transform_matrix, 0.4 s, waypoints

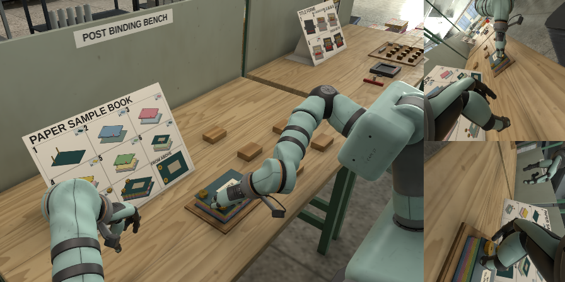R 520 18 60, 47 -33 -82, 58 82 0, 23, tips 13 15 104, 13 64 105, 6 37 62. L 564 286 129, 0 0 -100, -26 97 0, 29, tips 12 -11 105, 13 -67 105, 5 -37 62. Base. Camera 98 558 711, 54 -63 -55, -75 -66 1
right matrix: -0.668 0.575 0.472 0.520 0.469 0.818 -0.332 0.018 -0.578 0.000 -0.816 0.060; gripper: 0.023; thumb: 0.013 0.015 0.104; index: 0.013 0.064 0.105; middle: 0.006 0.037 0.062
left matrix: -0.967 -0.255 0.004 0.564 -0.255 0.967 -0.004 0.286 -0.002 -0.005 -1.000 0.129; gripper: 0.029; thumb: 0.012 -0.011 0.105; index: 0.013 -0.067 0.105; middle: 0.005 -0.037 0.062
base: 0.000 0.000 0.000

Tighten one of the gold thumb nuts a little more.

right matrix: -0.668 0.575 0.472 0.521 0.469 0.818 -0.333 0.018 -0.577 -0.001 -0.816 0.059; gripper: 0.017; thumb: 0.013 0.019 0.104; index: 0.013 0.059 0.105; middle: 0.006 0.037 0.061
left matrix: -0.967 -0.255 0.003 0.564 -0.255 0.967 -0.004 0.286 -0.002 -0.005 -1.000 0.129; middle: 0.005 -0.037 0.061
